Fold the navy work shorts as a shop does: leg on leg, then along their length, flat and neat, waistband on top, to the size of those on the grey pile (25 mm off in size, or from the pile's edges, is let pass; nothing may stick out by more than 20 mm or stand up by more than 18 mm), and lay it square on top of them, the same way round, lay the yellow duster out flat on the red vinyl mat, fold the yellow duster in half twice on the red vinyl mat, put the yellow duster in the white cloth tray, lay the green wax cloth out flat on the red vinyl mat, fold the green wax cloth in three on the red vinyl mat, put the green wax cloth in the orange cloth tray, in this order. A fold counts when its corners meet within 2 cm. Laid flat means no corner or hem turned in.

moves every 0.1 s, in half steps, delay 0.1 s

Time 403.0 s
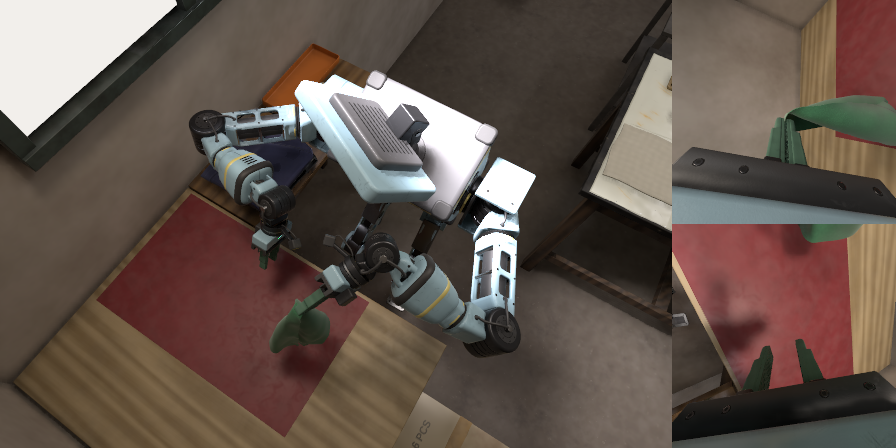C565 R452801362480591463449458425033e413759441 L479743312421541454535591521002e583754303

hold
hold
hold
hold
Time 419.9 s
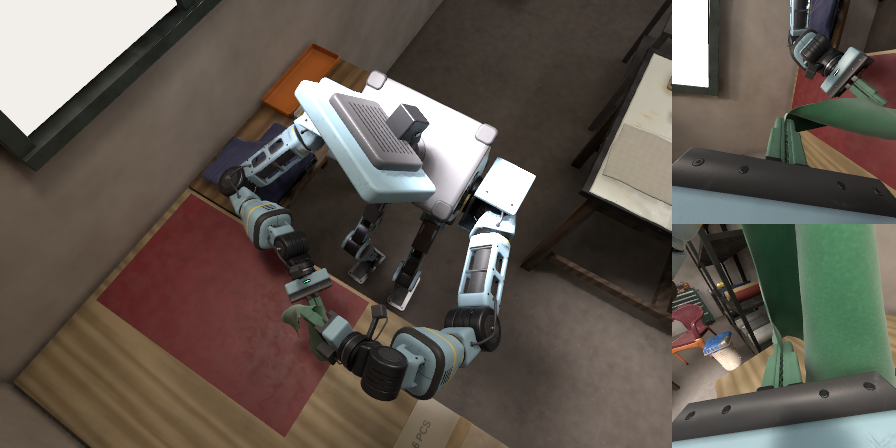C565 R492787315540523411409501459002e427799423 L483733309433544560533590471002e574755306

hold
R494498506500500504500 L501502498500494500500
R487496511501502510500 L500504496501486498500
R481494517505502516500 L501506494501476498500
R476492523506502522500 L502506492501470498500
R473490524505502524500 L501508489501466498500
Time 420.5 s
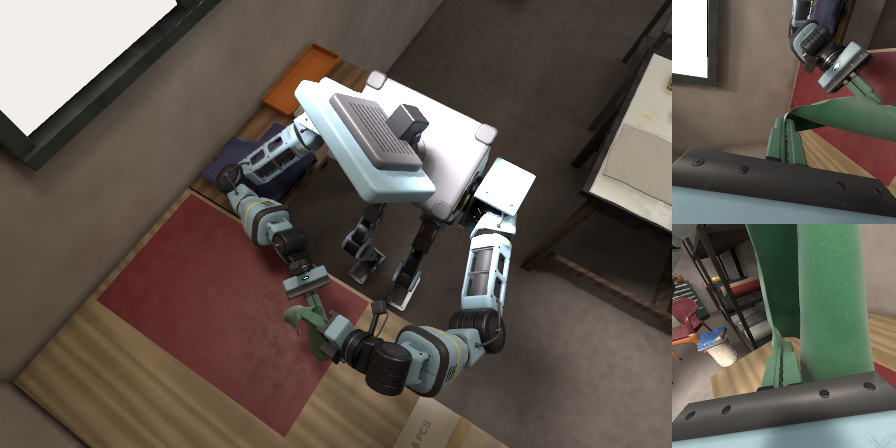C565 R490786317538527411409495460002e425796424 L483734308428545553537589475002e578757304

R471490523505502524500 L500510491502466497500
R469490522507502524500 L500512491502468497500e541502493
R468490521507502524500 L499512490502468497500
R469490519506502522500 L500512491502468497500
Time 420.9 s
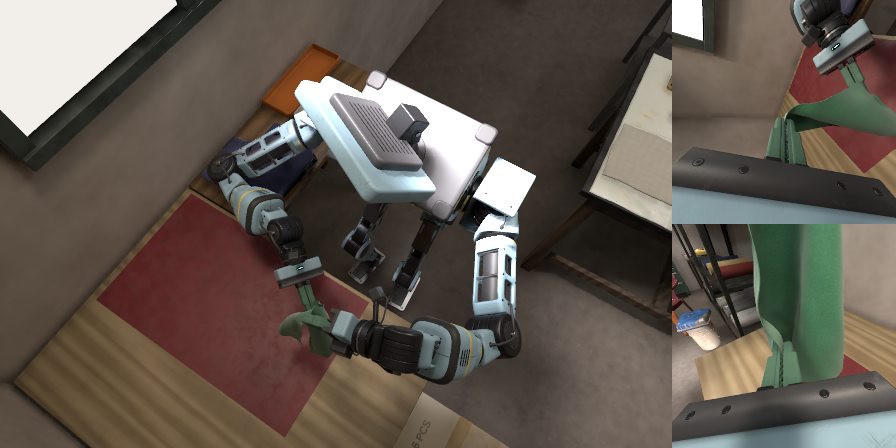C565 R483784322530536412410480461002e420788427 L483736306418546534544589486002e587759302

R467492518506502522500 L500514491502468497500
R462488518505502524500 L498512492501470498500
R459488516507502524500 L498512492502470497500
R456488512507502524500e487460516 L495514493502472497500
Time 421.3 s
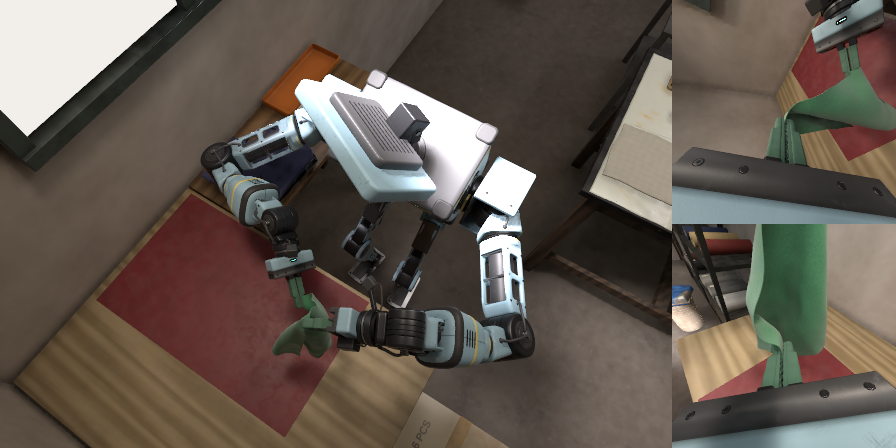C565 R476781326522545413414466461002e417780431 L483739304413547514547588498002e593759302

R456488510505502524500 L496514491500474496500
R455488507506502522500 L496516491500474496500e509486500
R454488504506502522500 L494514490501476498500
R454488504504500521500 L494514490501476498500
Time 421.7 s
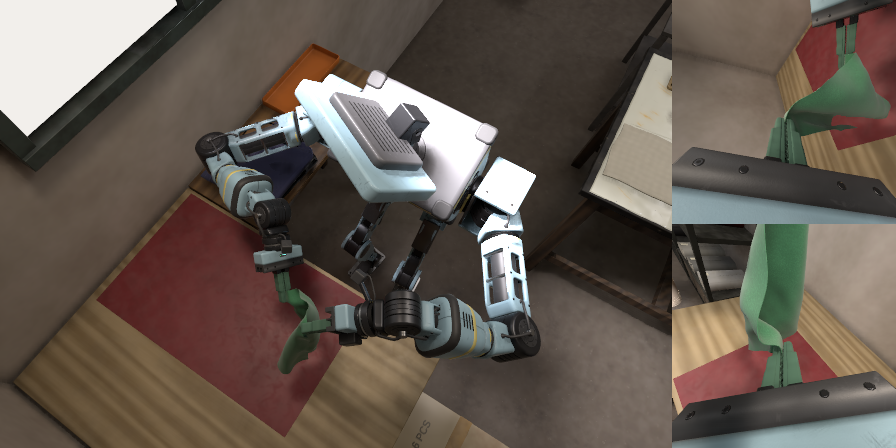C565 R466779329512552415421454460002e415773434 L482742302413550496549587509002e595756302

R455490502504502521500 L493518492502476497500
R453488501506502522500 L492518493502474497500
R456486501505502524500 L493518492501474498500
R454484500505502524500 L494520490501472498500
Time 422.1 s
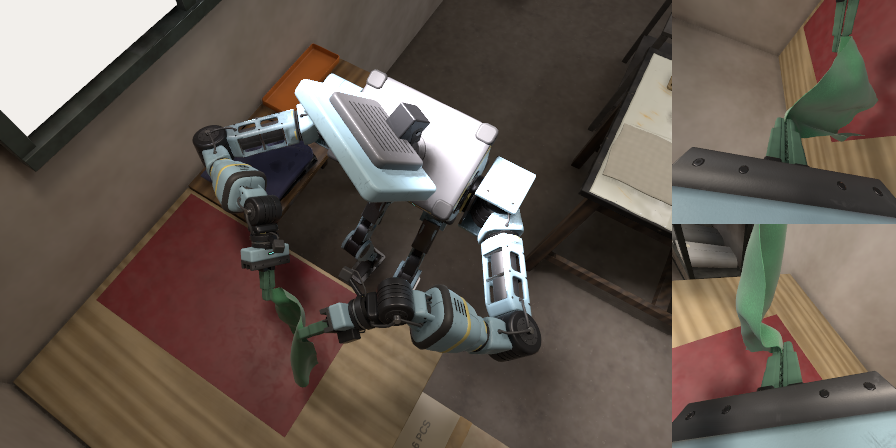C565 R456776329503556417429443459002e414768436 L481745300416551481548586519002e593755302

R455484498506502526500 L492522489502470497500
R456484496506502526500 L489524491500470496500
R457482494506502526500 L488526493500472496500
R456482493506504526500 L488526493502472497500
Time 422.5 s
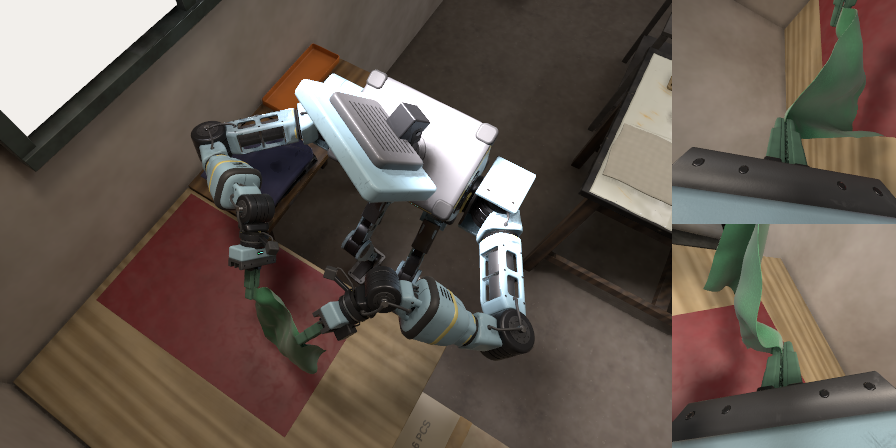C565 R446773329491559420441432457002e414764436 L479750298424553463544585530002e589754302

R457482492506504526500 L488528493502470497500
R456480489506502526500 L485530494501470498500e463492509
R458480488507502524500 L482530495501472498500
R458480488507502524500 L482530495502472497500
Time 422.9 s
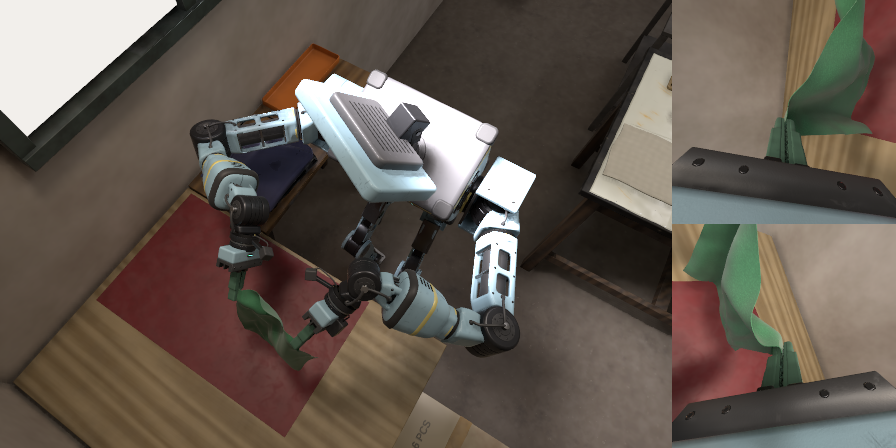C565 R436769327477559423454424455002e414760434 L476757297435555448538583540002e581753304

R461480487505502524500 L484530496502472497500
R467484489503502520500 L486524497499478497500
R478488490503502515500 L489518499501484498500
R490492494 L496510500
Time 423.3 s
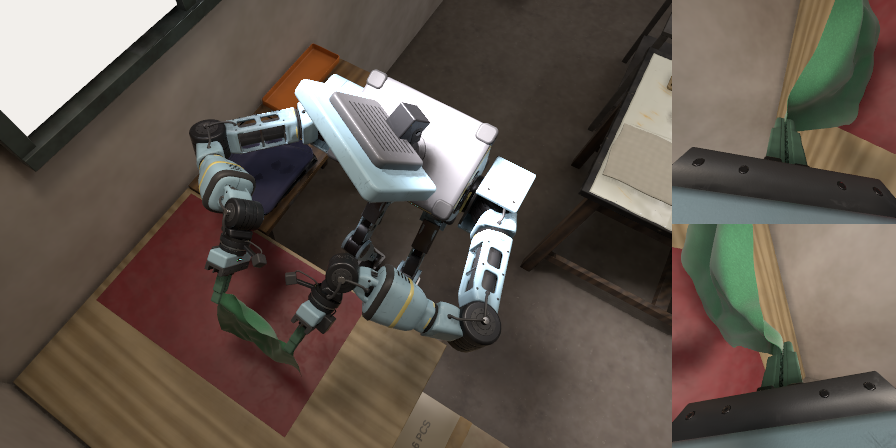C565 R428765324466558426467419452002e415756431 L472763296447557437532582547002e572753307

L500504500500498500500
hold
hold
hold
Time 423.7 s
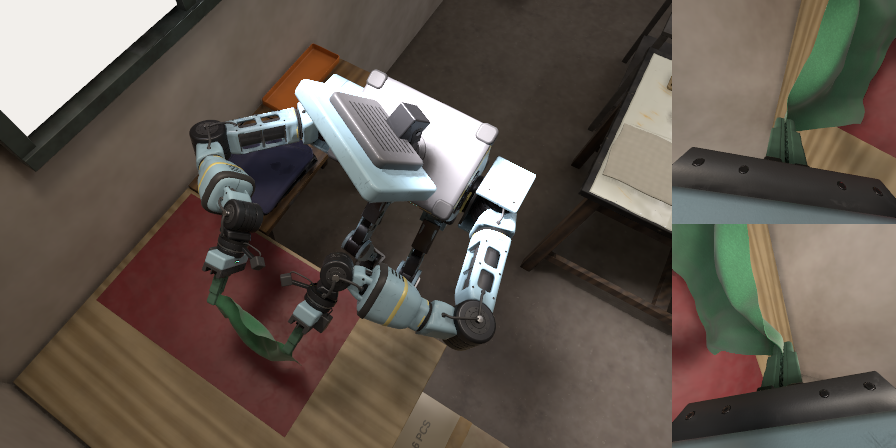C565 R427764323464557426469418451002e415756430 L472764296449557435530582548002e570753307

hold
hold
hold
hold
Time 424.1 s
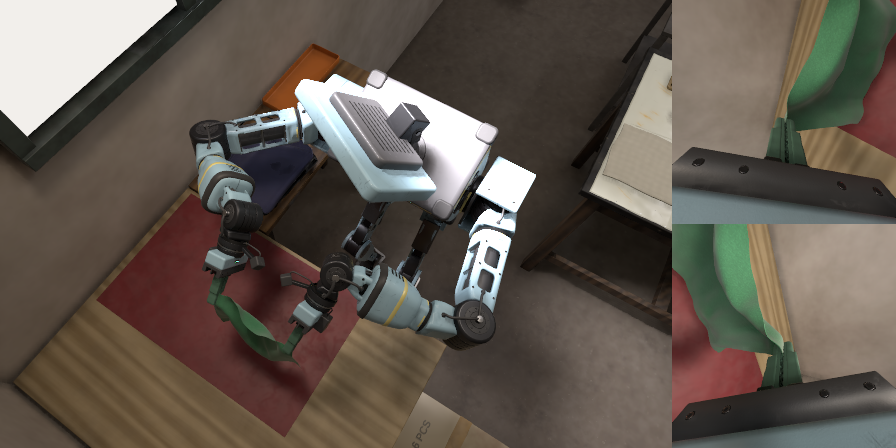C565 R427764323464557426469418451002e415756430 L472764296449557435530582548002e570753307

hold
hold
hold
hold
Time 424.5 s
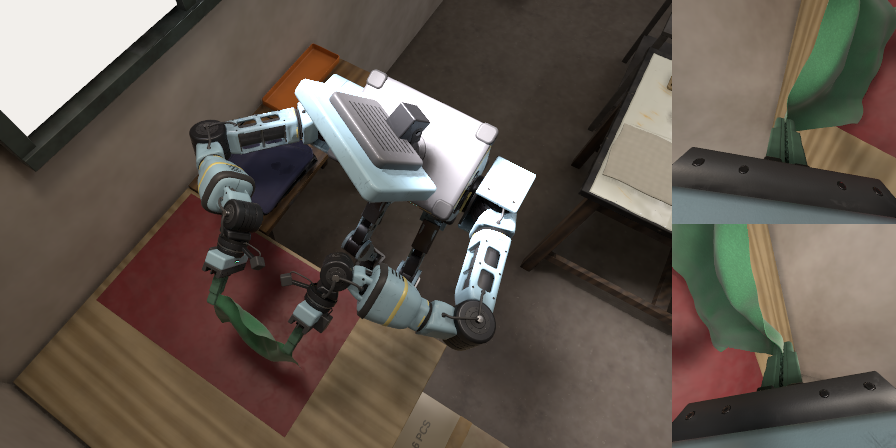C565 R427764323464557426469418451002e415756430 L472764296449557435530582548002e570753307

hold
hold
hold
hold
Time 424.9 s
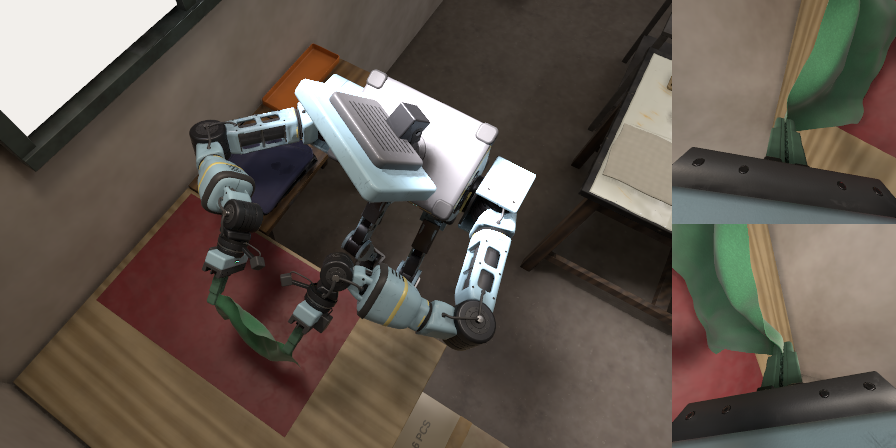C565 R427764323464557426469418451002e415756430 L472764296449557435530582548002e570753307

hold
hold
hold
hold
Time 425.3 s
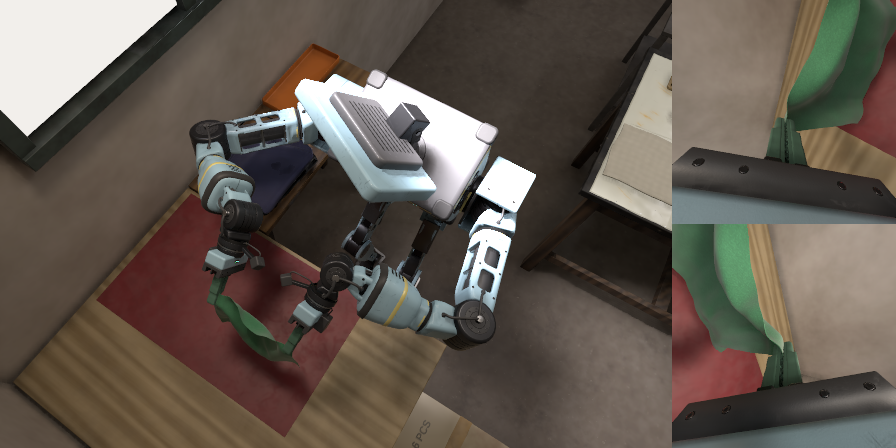C565 R427764323464557426469418451002e415756430 L472764296449557435530582548002e570753307

R496504495e500494500 L497504494
R491508488 L493506484
R484508480 L489510475e497502501
R481508473 L484508471
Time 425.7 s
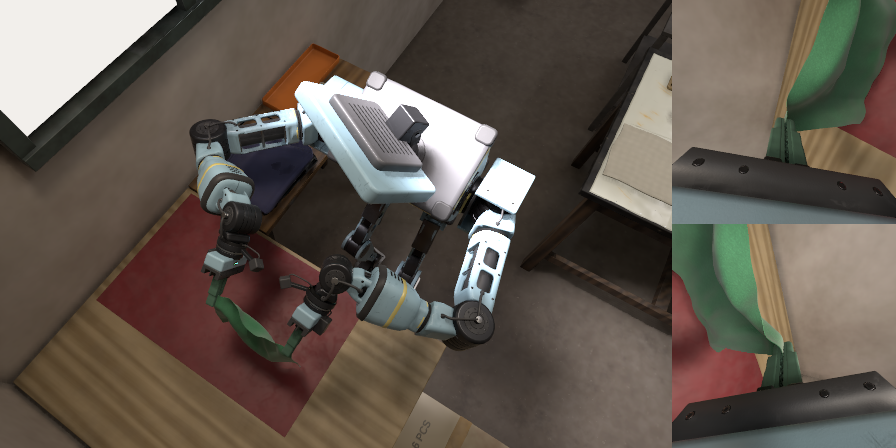C565 R426765322464557426469418451002e415755430 L471765294450557435530582549002e570754307

R479514472 L484514468
R479514472 L484516468
R477510471 L484514468
R477514471 L484514468
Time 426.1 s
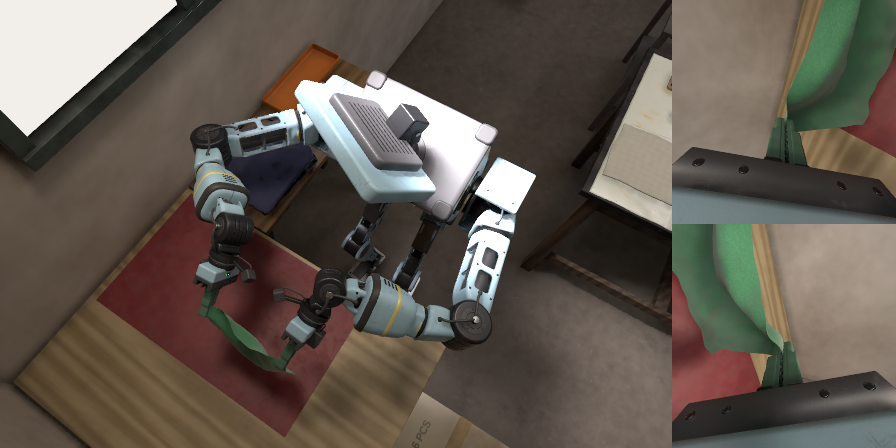C565 R421767316464557426469418451002e417756427 L468767287449557435530582549002e569755308

R479514472 L484512468
R479512472 L484512468
R479512472 L484512468
R479514472 L484512471
